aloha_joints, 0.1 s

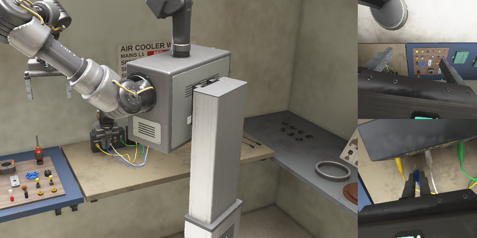R joints 75 11 -110 63 -61 -17 -10, 617 -165 56, 21 -11 -97, -45 -89 0, 11. L joints 154 45 -121 134 -73 42 133, 359 302 505, 0 0 -100, 64 77 0, 110. Torso joints 865. Base. Camera -736 1063 969, 55 -74 -39, -80 -60 2
[2.680, 0.783, -2.111, 2.336, -1.278, 0.739, 2.324, 1.00, 1.307, 0.186, -1.911, 1.097, -1.068, -0.298, -0.171, 0.10, 0.865, 0.000, 0.000, 0.000]

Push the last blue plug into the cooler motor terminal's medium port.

[2.681, 0.784, -2.111, 2.336, -1.278, 0.739, 2.323, 1.00, 1.306, 0.171, -1.914, 1.004, -1.057, -0.229, -0.238, 0.06, 0.865, 0.000, 0.000, 0.000]
